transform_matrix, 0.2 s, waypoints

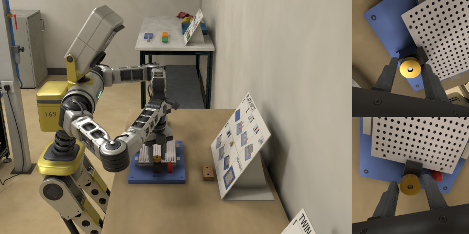R 353 -204 91, 0 0 -100, 89 45 0, 41. L 352 40 92, -1 0 -100, -65 -76 1, 41. Base. Camera 393 -1592 869, 2 92 -40, 100 -2 1
right matrix: -0.448 0.894 0.003 0.353 0.894 0.448 -0.002 -0.204 -0.003 0.002 -1.000 0.091; gripper: 0.041
left matrix: 0.756 -0.655 -0.009 0.352 -0.655 -0.756 -0.004 0.040 -0.004 0.009 -1.000 0.092; gripper: 0.041
base: 0.000 0.000 0.000

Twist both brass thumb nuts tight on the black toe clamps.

right matrix: -0.786 0.618 -0.005 0.353 0.618 0.786 0.001 -0.205 0.005 -0.003 -1.000 0.091
left matrix: 0.963 -0.271 -0.006 0.352 -0.271 -0.963 -0.002 0.040 -0.005 0.003 -1.000 0.092
